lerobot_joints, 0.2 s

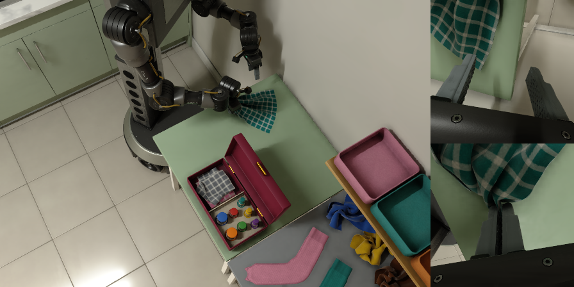R joints 12 1 -28 81 -57 -83 27, 408 -60 46, 8 4 -100, 84 -53 5, 3. L joints 0 1 -8 104 -56 -83 -66, 426 138 107, 29 -12 -95, -72 63 -29, 60. Torso joints 944. Base. Camera 714 -936 1753, -16 37 -91, 89 46 3
{"right_j1.pos": 12.1, "right_j2.pos": 0.8, "right_j3.pos": -28.3, "right_j4.pos": 81.0, "right_j5.pos": -57.1, "right_j6.pos": -82.7, "right_j7.pos": 27.3, "right_grip.pos": 3, "left_j1.pos": 0.2, "left_j2.pos": 1.2, "left_j3.pos": -7.9, "left_j4.pos": 103.6, "left_j5.pos": -55.7, "left_j6.pos": -83.2, "left_j7.pos": -65.8, "left_grip.pos": 54, "t1.pos": 944.5, "forward.pos": 0.0, "left.pos": 0.0, "turn_left.pos": 0.0}

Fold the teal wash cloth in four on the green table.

{"right_j1.pos": 8.5, "right_j2.pos": 1.7, "right_j3.pos": -27.1, "right_j4.pos": 85.4, "right_j5.pos": -56.9, "right_j6.pos": -83.7, "right_j7.pos": 29.1, "right_grip.pos": 2, "left_j1.pos": 0.2, "left_j2.pos": 1.3, "left_j3.pos": -7.9, "left_j4.pos": 103.6, "left_j5.pos": -55.7, "left_j6.pos": -83.2, "left_j7.pos": -65.8, "left_grip.pos": 54, "t1.pos": 944.5, "forward.pos": 0.0, "left.pos": 0.0, "turn_left.pos": 0.0}
